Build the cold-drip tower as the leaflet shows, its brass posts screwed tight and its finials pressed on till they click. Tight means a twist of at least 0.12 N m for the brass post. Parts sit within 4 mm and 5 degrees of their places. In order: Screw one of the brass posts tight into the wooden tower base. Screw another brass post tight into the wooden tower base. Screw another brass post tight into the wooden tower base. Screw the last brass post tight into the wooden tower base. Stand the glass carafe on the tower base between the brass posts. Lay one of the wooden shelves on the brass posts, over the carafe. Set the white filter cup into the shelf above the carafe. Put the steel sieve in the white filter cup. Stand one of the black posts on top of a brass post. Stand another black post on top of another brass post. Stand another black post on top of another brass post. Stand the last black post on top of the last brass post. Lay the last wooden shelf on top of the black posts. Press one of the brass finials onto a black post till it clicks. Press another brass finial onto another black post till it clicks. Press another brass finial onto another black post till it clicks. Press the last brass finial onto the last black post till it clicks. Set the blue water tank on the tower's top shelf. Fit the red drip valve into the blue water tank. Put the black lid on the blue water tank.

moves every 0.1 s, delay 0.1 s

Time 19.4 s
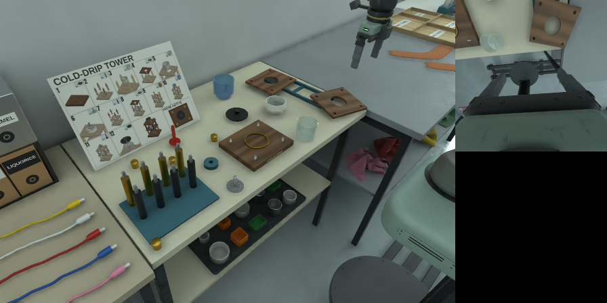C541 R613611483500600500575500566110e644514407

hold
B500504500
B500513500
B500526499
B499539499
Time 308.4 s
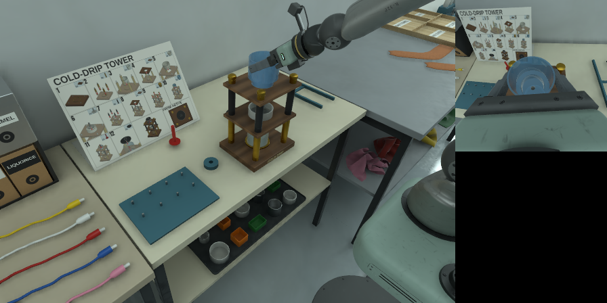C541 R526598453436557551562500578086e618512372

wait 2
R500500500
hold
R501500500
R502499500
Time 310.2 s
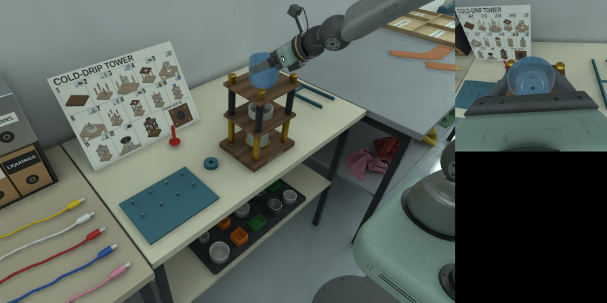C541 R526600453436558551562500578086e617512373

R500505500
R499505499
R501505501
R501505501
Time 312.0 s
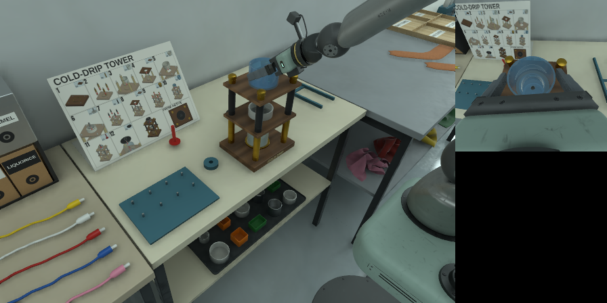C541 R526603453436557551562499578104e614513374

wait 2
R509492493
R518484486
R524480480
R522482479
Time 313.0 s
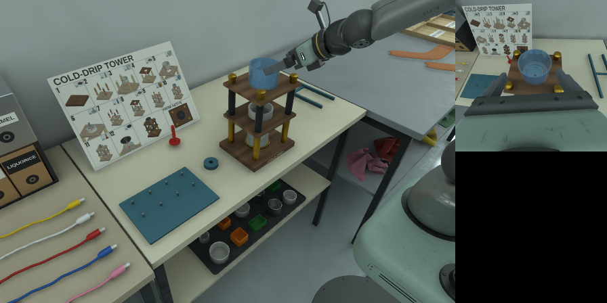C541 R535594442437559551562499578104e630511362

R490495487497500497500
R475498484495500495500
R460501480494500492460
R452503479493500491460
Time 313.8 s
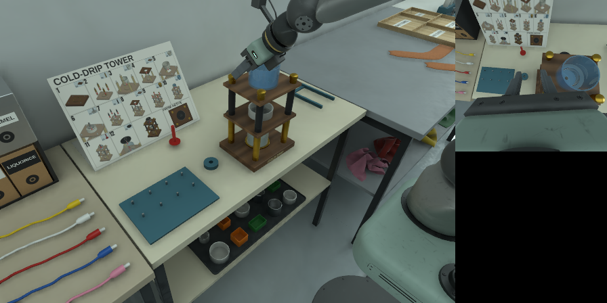C541 R509593428450576541563499578038e612512365

R484507500498500498500e484504509
R483507497498500497500e484504509
R485507499497500497500e484505509
R477514501496500496500e474509515
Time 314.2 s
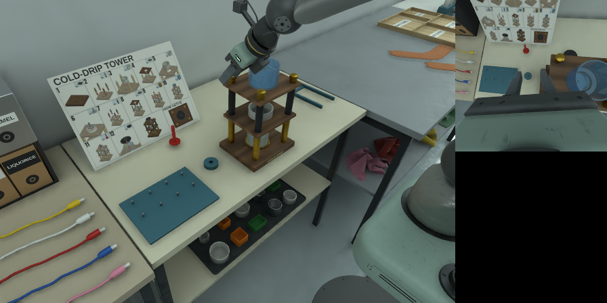C541 R502596427453580538563499578038e605514369

R465524503495500493500e461516526
R460532510494500492500e455523535
R463535517494500492500e457529541
R468536521494500493500e462534544
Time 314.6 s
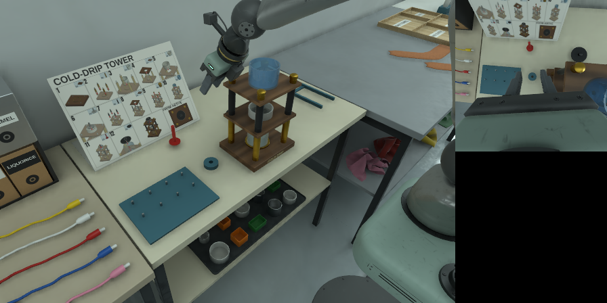C541 R488606429462587532563499578038e589521380

R472538523494500494500e467537545
R473539524495500494500e469543546
R471539524495500494500e469550544
R470541523495500495500e470557540
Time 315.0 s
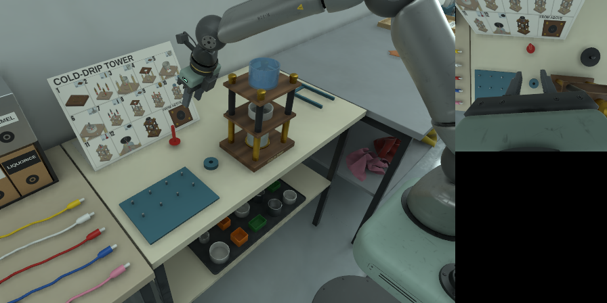C541 R475622439472593524563499578038e573538400

R471542522496500495500e470563533
R477539519497500496500e474560524
R483535515498500498500e481550516
R490525510499500499500e488535509
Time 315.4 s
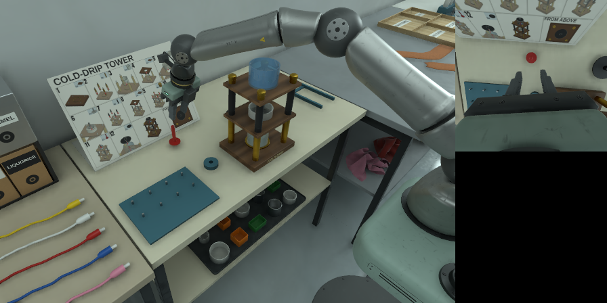C541 R463641448480596517563499578038e560565414

R494516505e494519504
R497508501
R499503501
R500501501
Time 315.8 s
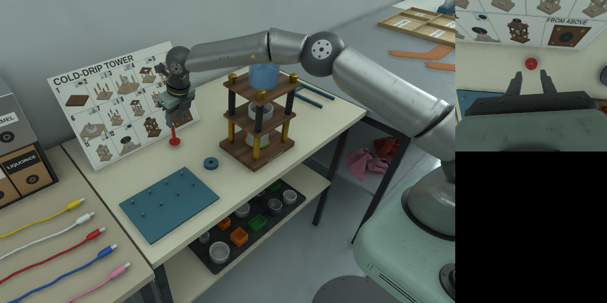C541 R460649451481597516563500578038e556575417

hold
hold
R499501500
R497508502
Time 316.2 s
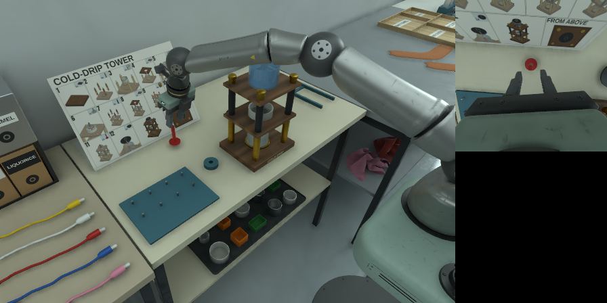C541 R460649452481597516563499578038e556575417

R495516503500500501500
R494521503
R494520503
R496515502
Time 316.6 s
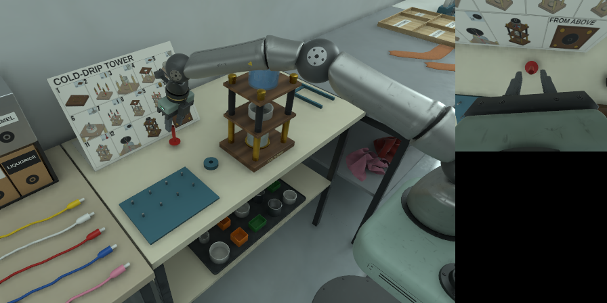C541 R458655453480597516563500578038e554580417

R498509502
hold
hold
R500500500501499500462
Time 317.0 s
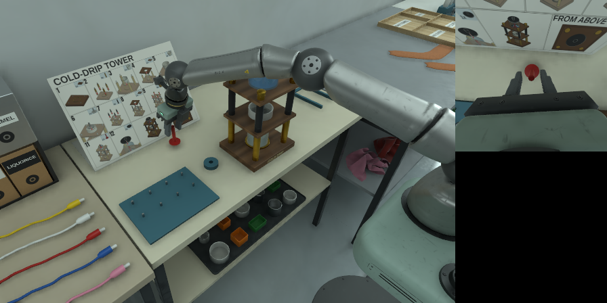C541 R457660453480597516563500578038e553585417

hold
R500500500500500500500
hold
hold
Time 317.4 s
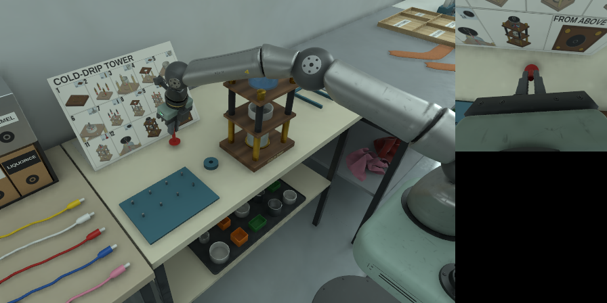C541 R457660453480597517562499578011e553584417

hold
R500490501
R501479502
R504467501
R508460499
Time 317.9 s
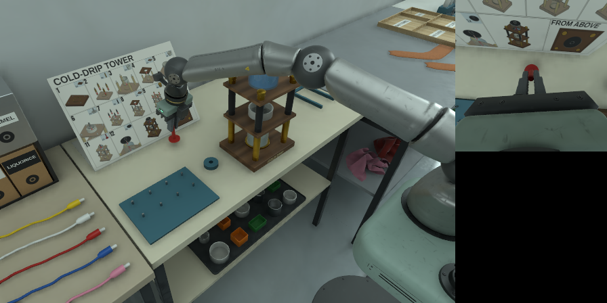C541 R457655454480597517562500578011e553582417

R517455498
R524454498e525456503
R526453498e526457500
R525453499e527466503
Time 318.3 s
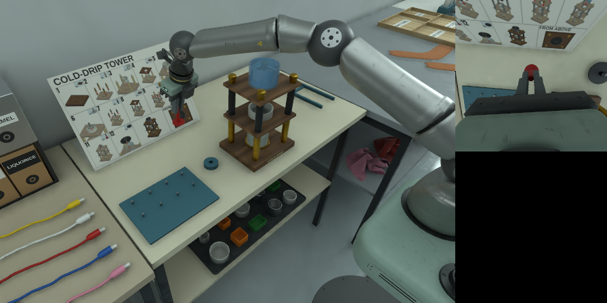C541 R464636453480596517562500578011e562567418

R526454500e529472506
R528455501e529472503
R529455499e529470497
R529455498e529473498
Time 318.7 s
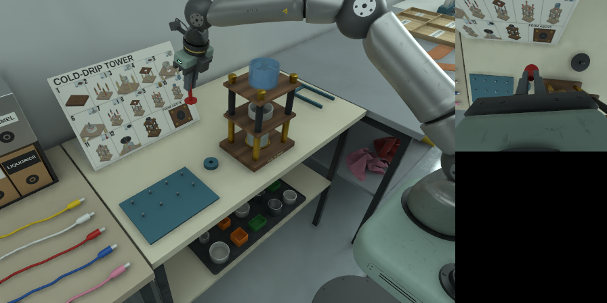C541 R476616453480596517562500578011e574552419

R529456499e529478501
R529458501e528481499
R530458500e529483500
R532458498e529484499
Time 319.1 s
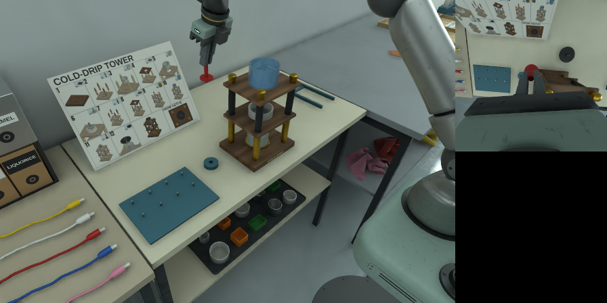C541 R489596453480596517562500578011e587541419

R534460498e530485499
R535461497e532485497
R540469499e537486499
R544481500e543490502
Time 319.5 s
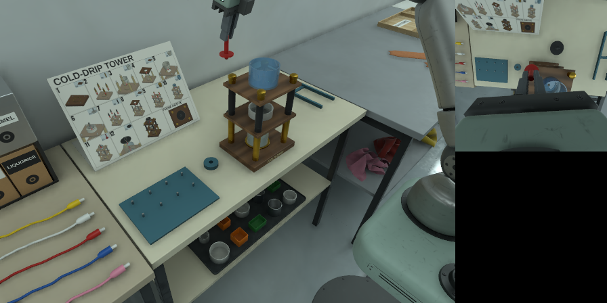C541 R504578452480596517562500578011e602534418

R548497500e548494504
R546511499e550500508
R532523498e537503508
R516532498
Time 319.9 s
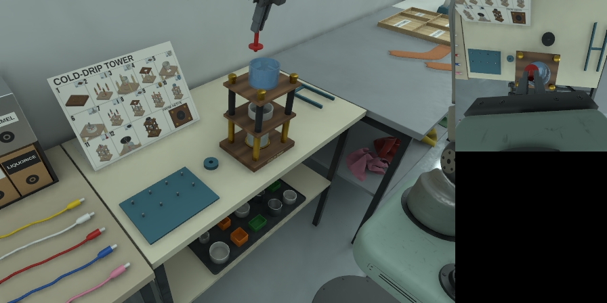C541 R524575451480596517562499578011e622531419

R504536498
R500535500
R500534501
R501531501
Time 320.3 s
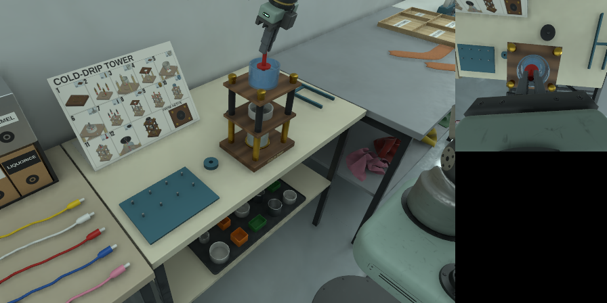C541 R528590451480597517562499578011e628533422

R501522501
R501514501
hold
R500502500
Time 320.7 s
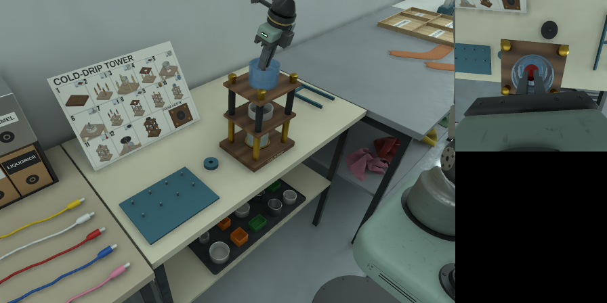C541 R528600451480597517562500578011e628535425

hold
R500500500
hold
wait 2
R501502500
